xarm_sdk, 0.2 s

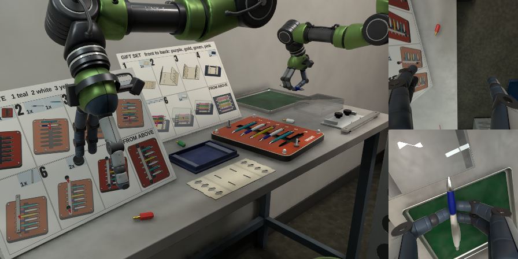R 443 -224 59, -3 20 -98, 27 94 19, 7, tips 0 -12 129, 12 12 131, -12 11 131. L 120 828 187, 0 0 -100, -99 13 0, 126, tips 0 75 145, 12 -74 147, -12 -74 147. Base. Camera -395 1100 449, 69 -64 -34, -68 -73 -1
right.set_servo_cartesian([443.4, -224.3, 58.8, 169.2, -4.5, 165.0])
right.set_gripper_position(46)
right.move_thumb(0.0, -12.5, 129.2)
right.move_index(11.5, 11.6, 131.1)
right.move_middle(-11.5, 11.4, 131.2)
left.set_servo_cartesian([120.1, 827.6, 187.3, 179.9, -0.1, -97.5])
left.set_gripper_position(850)
left.move_thumb(0.0, 75.2, 145.4)
left.move_index(11.5, -74.1, 146.5)
left.move_middle(-11.5, -74.1, 146.5)
base.move(0.0, 0.0, 0.0)

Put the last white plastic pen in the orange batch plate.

right.set_servo_cartesian([445.4, -182.7, 65.6, 164.2, -1.6, 153.2])
right.set_gripper_position(0)
right.move_thumb(0.0, -8.8, 127.6)
right.move_index(11.5, 8.5, 129.9)
right.move_middle(-11.5, 8.4, 130.0)
base.move(-0.1, 0.0, 0.0)
